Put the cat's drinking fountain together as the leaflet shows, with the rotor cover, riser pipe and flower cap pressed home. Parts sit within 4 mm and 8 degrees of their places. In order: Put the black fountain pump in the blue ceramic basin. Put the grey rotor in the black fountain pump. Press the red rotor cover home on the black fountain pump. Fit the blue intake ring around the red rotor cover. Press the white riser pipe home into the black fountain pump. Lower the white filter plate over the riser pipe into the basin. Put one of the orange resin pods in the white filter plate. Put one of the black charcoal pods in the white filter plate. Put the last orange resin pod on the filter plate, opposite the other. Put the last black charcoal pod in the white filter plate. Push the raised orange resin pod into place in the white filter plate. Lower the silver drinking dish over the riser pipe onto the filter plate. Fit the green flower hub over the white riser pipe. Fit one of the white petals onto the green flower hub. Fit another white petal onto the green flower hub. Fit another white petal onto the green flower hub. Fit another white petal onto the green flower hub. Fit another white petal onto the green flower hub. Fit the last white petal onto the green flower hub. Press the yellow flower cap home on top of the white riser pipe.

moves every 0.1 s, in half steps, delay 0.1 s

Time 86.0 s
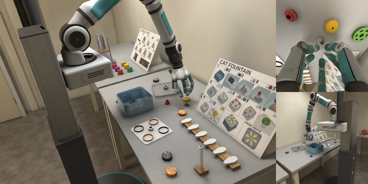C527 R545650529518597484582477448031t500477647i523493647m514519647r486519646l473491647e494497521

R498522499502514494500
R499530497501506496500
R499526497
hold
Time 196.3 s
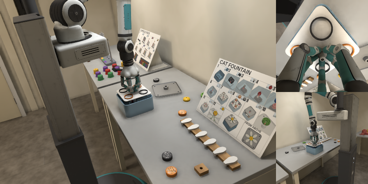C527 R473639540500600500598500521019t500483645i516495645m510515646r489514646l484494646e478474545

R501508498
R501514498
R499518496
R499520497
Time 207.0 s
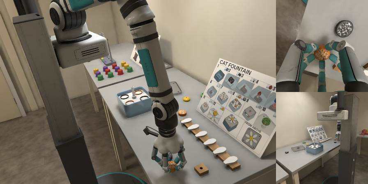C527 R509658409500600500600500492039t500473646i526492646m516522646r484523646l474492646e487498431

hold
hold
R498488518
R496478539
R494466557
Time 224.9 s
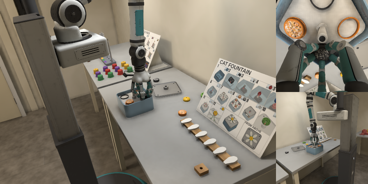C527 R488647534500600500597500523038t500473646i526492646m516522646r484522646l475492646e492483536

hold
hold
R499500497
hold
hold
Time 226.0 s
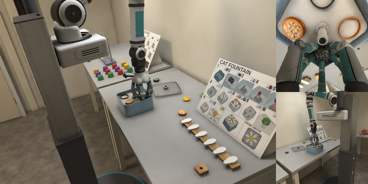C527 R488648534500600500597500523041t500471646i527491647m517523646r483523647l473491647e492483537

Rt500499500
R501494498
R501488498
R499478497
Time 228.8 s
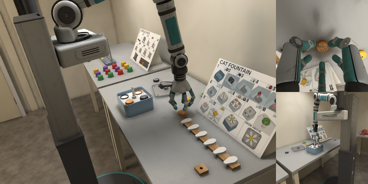C527 R537655507500600500585500552059t500462646i536488647m522530647r478530647l464489647e510494503

hold
R498498499
hold
hold
hold
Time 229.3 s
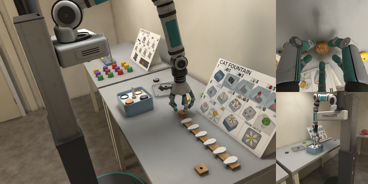C527 R537657507500600500585500552059t500462646i536488647m522530647r478530647l464489647e510496503

hold
R497498501
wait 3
R499506497t500503500i497501500m498497500r502497500l503501500
R501514498t500502500i497501499m498497499r502497499l503501499
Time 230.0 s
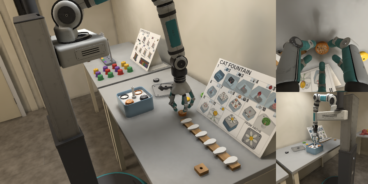C527 R537658507500600500585500552058t500463646i535489647m522530647r479530647l465489647e510497503

R501522498t500505499i492503498m495493498r505493498l508502498
R503524499t500501500i499500500m499499500r500499500l501500500
R498522499t500502500i498501500m499498500r501498500l502501500
R498516499t500499501i502499501m502502501r498502501l498499501
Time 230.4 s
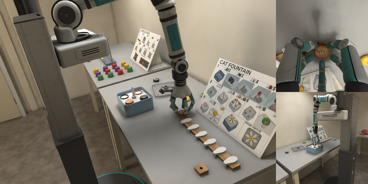C527 R537663507500600500585500552050t500466646i531490646m519526646r481526646l469490646e511502504

R498512499
R501508498
hold
R498500499
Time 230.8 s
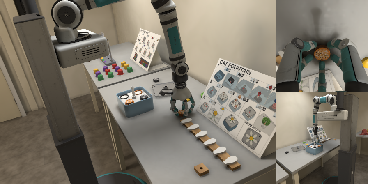C527 R537665507500600500585500552052t500465647i532489646m520527646r480527646l468489646e512504504

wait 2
Rt500502500i499500500m499499500r501499500l501501500
Rt500505500i496501500m497497500r503497500l504502500
Rt500505500
Rt500505500i496502500m497496500r503496500l504501500
Rt500505500i496502500m498496500r502496500l504501500
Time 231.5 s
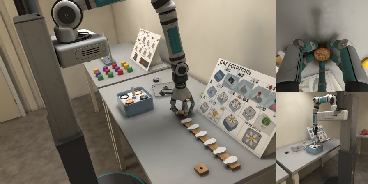C527 R537665507500600500585500552045t500470647i529490646m518525646r482525646l471491646e512504504

Ri496502500m498496500r502496500l504501500
Rt500502499i498500499m499498499r501498499l502501499
Rt500506497i494502497m495494496r505494496l506502497
Rt500509496i489503495m492490494r508490494l511504495
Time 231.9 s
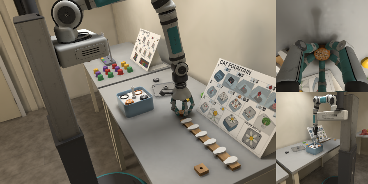C527 R537665507500600500585500552041t500472647i526491646m517523646r483523646l473491646e512504504

Rt500510495i488504495m491489494r508489494l512504494
Ri489504495
R499494497
R499478497l511503495
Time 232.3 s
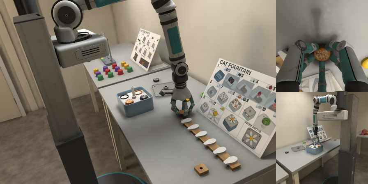C527 R537665507500600500585500552039t500473646i525492646m516523646r484523646l474492645e512504504

R497458501
R489436509
R478422522
R465424537
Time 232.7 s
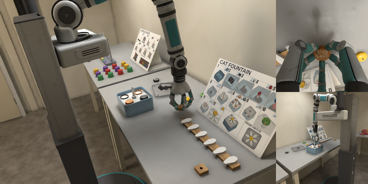C527 R535652510500600500585500552039t500473646i525492646m516523646r484523646l474492645e508491505

R453436548
R447448554
R441458559
R437470559
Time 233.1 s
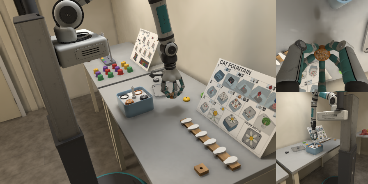C527 R524641521501600499585500552039t500473646i525492646m516523646r484523646l474492645e500479514

R435482559
R432490560
R430494559
R430496559
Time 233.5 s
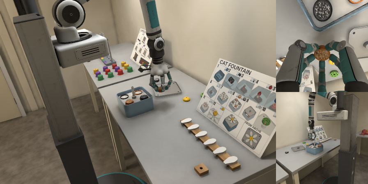C527 R509638535500600499585500552039t500473646i525492646m516523646r484523646l474492645e493475526

R430496559
R428496559
R426498554
R428500542
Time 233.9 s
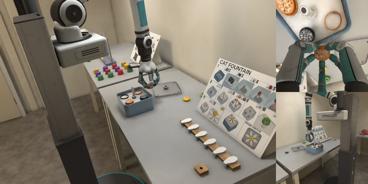C527 R496638547500600499585500552039t500473646i525492646m516523646r484523646l474492645e486474536

R433504531
R443506520
R456510513
R472514508
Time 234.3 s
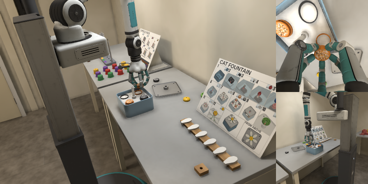C527 R482639554500600500585500552039t500473646i525492646m516523646r484523646l474492645e477474546

R484516503
R494516500
R498512499l510504495
R501506498
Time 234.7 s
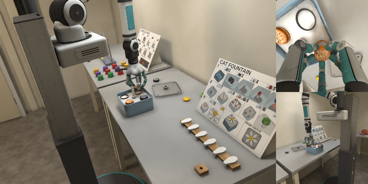C527 R479643555500600500585500552039t500473646i525492646m516523646r484523646l474492645e476478550

hold
hold
R499498497
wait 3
R499498496
hold
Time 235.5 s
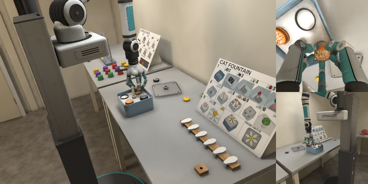C527 R479643555500600500585500552039t500473646i525492646m516523646r484523646l474492645e476479550

hold
hold
R499506497
R499512497
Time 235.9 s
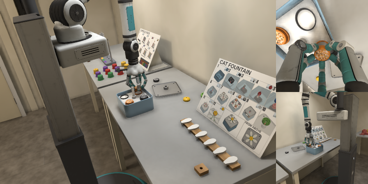C527 R479644555500600500585500552039t500473646i525492646m516523646r484523646l474492645e476479551

R498514499
R496512499
R497510497
R499508496i490504495r509490494l510504496
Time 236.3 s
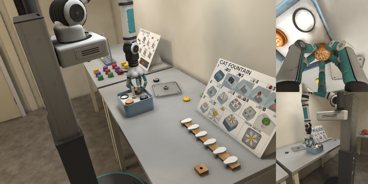C527 R479647555500600500585500552039t500473646i525492646m516523646r484523646l474492645e477482552

R499506496
R499504497
hold
hold
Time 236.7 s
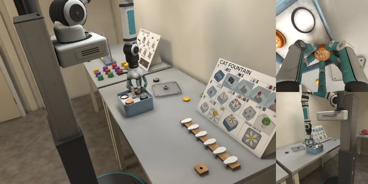C527 R479648555500600500585500552040t500473646i526492646m517523646r484523646l474492646e477484552

hold
Rt500504498i495502498m495494497r504495497l505502498
Rt500501500i499500500m500499500r500499500l501500500
Rt500499500i501500500m500501500r500501500l499500500
Rm500501500r500501500
R499494497t500499500i501500500l499500500
R499486497
R501478498
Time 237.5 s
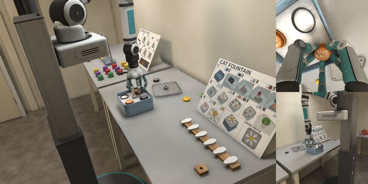C527 R479647555500600500585500552043t500471646i527492646m517525646r483525646l472492646e477482552

R501470498m500500499
R499466497
R499468497r500500499
R499476497
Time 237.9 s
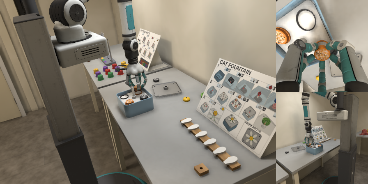C527 R479640555500600500585500552043t500471646i527491646m517525646r483525646l472492646e475476549

hold
hold
R501498498
hold
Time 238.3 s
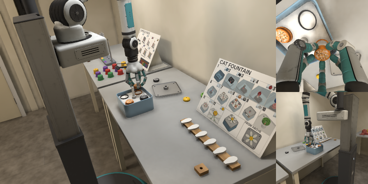C527 R479639555500600500585500552044t500471646i527491646m517525646r483525645l472492646e474475549

hold
R508498515500496500500r500500501
R517496537502494501500t500496500i503499500m502503501r498503501l497499500
R527492561500492500500t500492500i507497500m504505501r496505501l493497500
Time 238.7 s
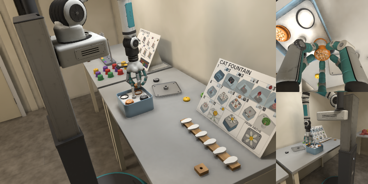C527 R481639559500600500584500554045t500470646i528491646m518525646r482525646l472491646e474475549

R534490578500490500500
R538492586500488500500i505498500r497503500
R539496586500488500500i503499501
R538502586500488500500t500499500m501501500l499500501
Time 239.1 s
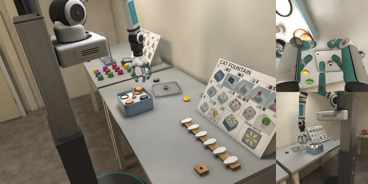C527 R489638577500600499579501561057t500463646i534489646m521530647r479530646l465489646e472478553

R538508586503488499500
R538512586503488499500
R538514584500488500500
R541518582500490500500
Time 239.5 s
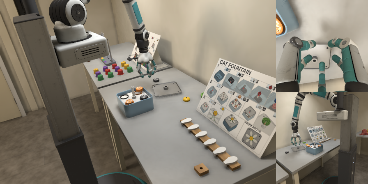C527 R497640594500600500574500567058t500463646i536488647m522530647r478530646l465489647e472484557

R541518582502490501500
R539518582503488499500
R537520581503488499500
R530528569503490499500
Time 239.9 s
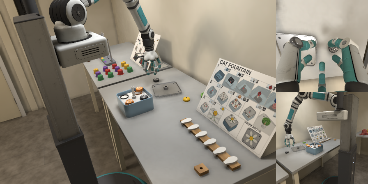C527 R506645613500600499568500573059t500462646i536488647m522530647r478530646l465489647e473497562

R524536550502494501500
R514540528500496500500
R505536510
R500530500503500499500
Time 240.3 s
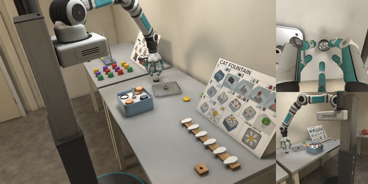C527 R510653623499600499564501576059t500463646i536488647m522530647r478530646l465489647e473513565

R499522497
R499512497
hold
hold
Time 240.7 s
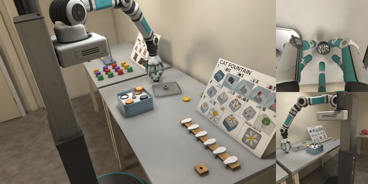C527 R510657623500600500565500576059t500462646i536488647m522530647r478530646l465489647e473518565

hold
R501504498t500503500i497501500m498497500r502498500l503501500
R500512500t500503499i495502498m497496498r502497499l505501498
R499518502t500501500i498501500m499499500r500499500l502500500
R501520504i499501500m500499500r500499500l502500500
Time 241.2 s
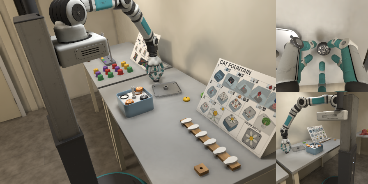C527 R510659623500600500565500576054t500465646i533489647m520528646r479529646l467489647e474520565

R499520502t500504499i495502498m497495498r503495498l506502498
R500516500t500500501i500500501m500500501r500500501l499500500
R501512498t500501500i497501500m499498500r501499500l502501500
R501508498t500499501i502499501m501502501r499502501l497499501
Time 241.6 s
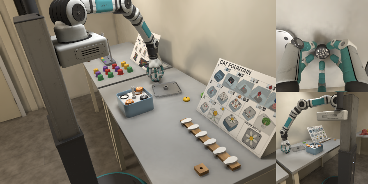C527 R510664624500600500565500576050t500466646i531490646m519526646r480526646l470490646e473527565

hold
R499498497i502499500
hold
Rl499500500
